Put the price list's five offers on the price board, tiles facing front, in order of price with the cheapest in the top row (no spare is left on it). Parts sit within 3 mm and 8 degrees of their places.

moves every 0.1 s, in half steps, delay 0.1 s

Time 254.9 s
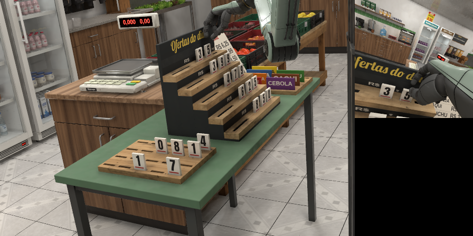C518 R527572713458591499435470570000t523559644i527591650m507540610r487546571e574571619

R498494500e500492502
R500478500e500478502
R500462500e500464502
R500454500e500458502
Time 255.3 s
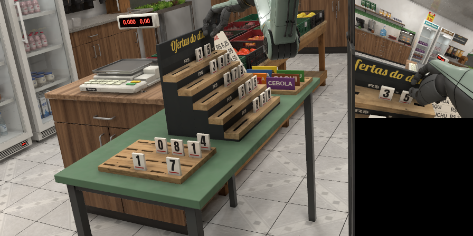C518 R527567713458591499435470570000t523559644i527591650m507540610r487546571e574567620

R500456498e500458502
R500466498e500462498
R500482500e500476498
hold
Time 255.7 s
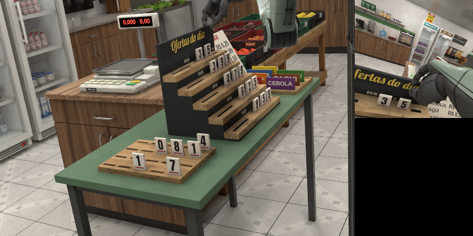C518 R527560713458591499435470570000t523559644i527591650m507540610r487546571e573560620

hold
hold
hold
Rt499508495i500505500
hold
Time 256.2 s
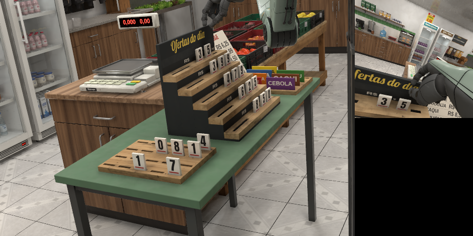C518 R527560713458591499435470570000t524562643i527592650m507540610r487546571e574559620

Rt499507496i500505500
Rt498503498i500505500
Ri500505500
Ri500505500
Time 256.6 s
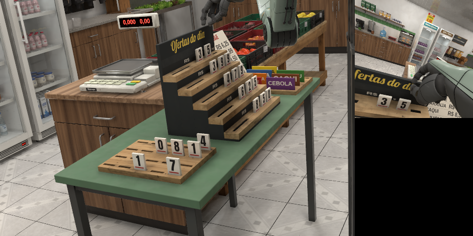C518 R527560713458591499435470570000t525568639i527599650m507541610r487546571e574559620

Ri500505500
hold
hold
hold
R502500496500502500500
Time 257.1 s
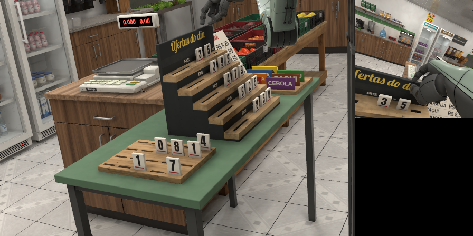C518 R527560713458591499435470570000t525568639i527604650m507541610r487546571e574559620

R501498490500506500500
R498500478500510500500
R493504467502512500500
R485506455502514500500
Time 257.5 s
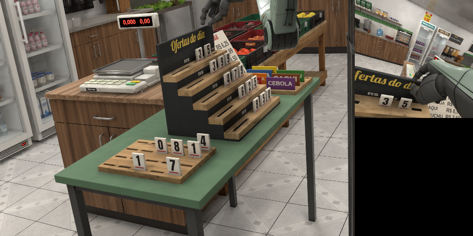C518 R526560709458591502440470574000t525568639i527604650m507541610r487546571e573562613

R481508448502516500500
R472512439502516500500
R465514433502518500500
R458516426502520500500
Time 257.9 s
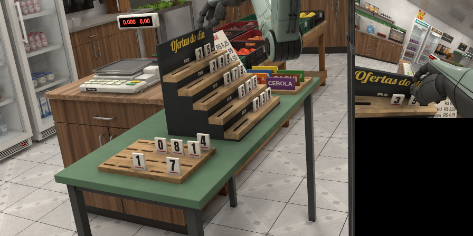C518 R521563697459591509450469581000t525568639i527604650m507541610r487546571e571568597

R456520420502522500500
R454522420502524500500
R452522422502524500500
R453522430502522500500
